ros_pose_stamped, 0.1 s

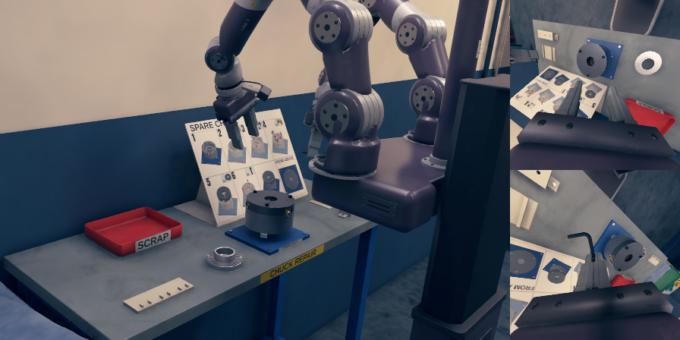R 402 -178 198, -8 37 -93, -71 63 32, 5. L 386 123 291, 1 -43 -90, -1 90 -43, 47. Base. Camera -486 1050 616, 64 -71 -30, -73 -68 7
right_pose: {position: {x: 0.4017, y: -0.1776, z: 0.1976}, orientation: {x: -0.383, y: 0.903, z: 0.190, w: 0.035}}
right_gripper: {position: 0.0045}
left_pose: {position: {x: 0.3859, y: 0.1226, z: 0.2913}, orientation: {x: -0.007, y: 0.975, z: -0.223, w: 0.002}}
left_gripper: {position: 0.0467}
base: {forward: 0.0000, left: 0.0000, turn_left: 0.000}

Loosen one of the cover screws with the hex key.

right_pose: {position: {x: 0.3999, y: -0.1426, z: 0.2004}, orientation: {x: -0.315, y: 0.920, z: 0.232, w: 0.028}}
right_gripper: {position: 0.0000}
left_pose: {position: {x: 0.3791, y: 0.1072, z: 0.2831}, orientation: {x: -0.007, y: 0.966, z: -0.257, w: 0.001}}
left_gripper: {position: 0.0417}
